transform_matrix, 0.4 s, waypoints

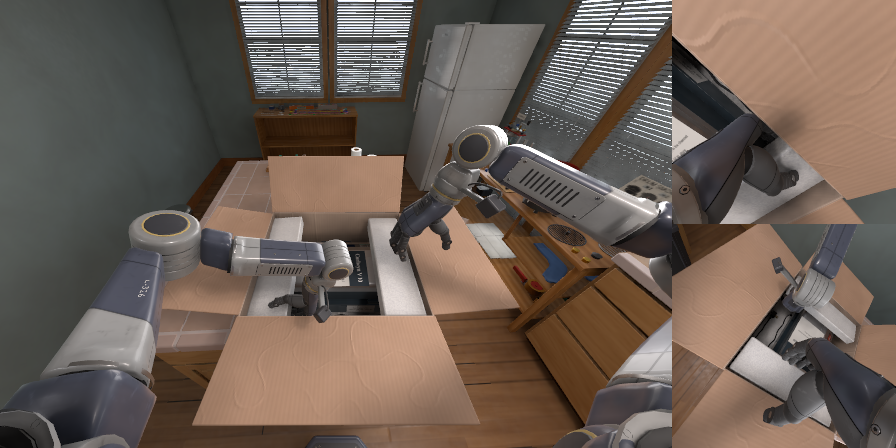R 461 -199 1289, 0 -34 -94, 0 94 -34, 80, tips 15 -1 124, 21 94 126, 4 94 125, -12 95 122, -28 96 106. L 411 149 1110, -1 92 -38, 1 38 92, 35, tips 15 -19 124, 20 -70 125, 3 -69 125, -12 -70 121, -27 -74 109. Base. Head 0 41. Camera 119 -1 1670, 75 0 -66, 0 -100 0
right matrix: -1.000 -0.004 -0.001 0.461 -0.003 0.940 -0.342 -0.199 0.002 -0.342 -0.940 1.289; gripper: 0.080; thumb: 0.015 -0.001 0.124; index: 0.021 0.094 0.126; middle: 0.004 0.094 0.125; ring: -0.012 0.095 0.122; little: -0.028 0.096 0.106
left matrix: -1.000 0.006 -0.006 0.411 -0.003 0.381 0.925 0.149 0.008 0.925 -0.381 1.110; gripper: 0.035; thumb: 0.015 -0.019 0.124; index: 0.020 -0.070 0.125; middle: 0.003 -0.069 0.125; ring: -0.012 -0.070 0.121; little: -0.027 -0.074 0.109
base: 0.000 0.000 0.000
head: 0.001 0.721

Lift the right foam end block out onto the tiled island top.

left matrix: -1.000 0.004 -0.005 0.411 -0.003 0.380 0.925 0.147 0.006 0.925 -0.380 1.156; gripper: 0.020; thumb: 0.017 -0.048 0.116; index: 0.020 -0.054 0.121; middle: 0.004 -0.061 0.122; ring: -0.013 -0.066 0.121; little: -0.027 -0.072 0.109
head: 0.001 0.720
